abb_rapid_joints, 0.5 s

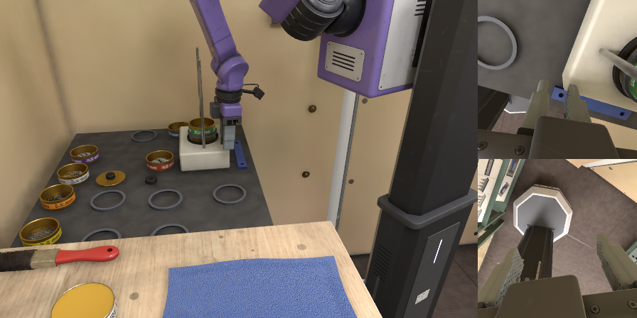R joints 154 31 56 136 -23 -74 77, 291 -80 1126, 0 0 -100, 34 -94 0, 94. L joints 139 36 -7 140 57 29 -25, 290 317 875, 2 5 -100, 97 -23 0, 23. Torso joints 826. Base. Camera -528 729 1339, 76 -42 -49, -48 -88 -1
T_ROB_R: MoveAbsJ [154.4,30.9,55.9,136.1,-23.3,-73.6,76.9], vmax, fine, tool0;
T_ROB_R: g_MoveTo 94.0;
T_ROB_L: MoveAbsJ [138.8,35.7,-7.3,139.5,57.5,29.2,-24.8], vmax, fine, tool0;
T_ROB_L: g_MoveTo 23.1;
Set_torso [825.6];
Set_base [0.0,0.0,0.0];

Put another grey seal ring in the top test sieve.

T_ROB_L: MoveAbsJ [144.0,52.2,-27.9,139.9,36.3,28.6,-15.0], vmax, fine, tool0;
T_ROB_L: g_MoveTo 23.7;
